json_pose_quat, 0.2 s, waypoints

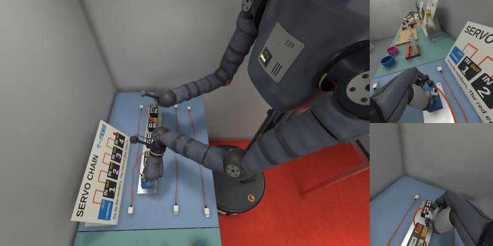R 490 -265 851, 40 -7 -92, -19 -98 -1, 6, tips 15 32 124, 15 62 126, 7 45 64, -10 42 57, -22 42 52. L 574 81 799, 41 -10 -91, -10 -99 6, 4, tips 14 -33 124, 21 -60 126, 7 -45 63, -10 -43 56, -22 -42 51. Base. Camera 471 370 1560, -15 -57 -81, -98 22 2
{"right": {"position": [0.490, -0.265, 0.851], "rotation": [0.015, 0.974, -0.094, 0.205], "gripper": 0.006, "thumb": [0.015, 0.032, 0.124], "index": [0.015, 0.062, 0.126], "middle": [0.007, 0.045, 0.064], "ring": [-0.010, 0.042, 0.057], "little": [-0.022, 0.042, 0.052]}, "left": {"position": [0.574, 0.081, 0.799], "rotation": [0.039, 0.976, -0.045, 0.210], "gripper": 0.004, "thumb": [0.014, -0.033, 0.124], "index": [0.021, -0.060, 0.126], "middle": [0.007, -0.045, 0.063], "ring": [-0.010, -0.043, 0.056], "little": [-0.022, -0.042, 0.051]}, "base": [0.000, 0.000, 0.000]}

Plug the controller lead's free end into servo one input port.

{"right": {"position": [0.489, -0.265, 0.852], "gripper": 0.000, "thumb": [0.015, 0.039, 0.122], "index": [0.017, 0.055, 0.124], "ring": [-0.010, 0.043, 0.056], "little": [-0.021, 0.041, 0.052]}, "left": {"position": [0.570, 0.082, 0.797], "rotation": [0.039, 0.977, -0.044, 0.207], "gripper": 0.000, "thumb": [0.019, -0.064, 0.110], "index": [0.021, -0.029, 0.110], "little": [-0.021, -0.042, 0.051]}}
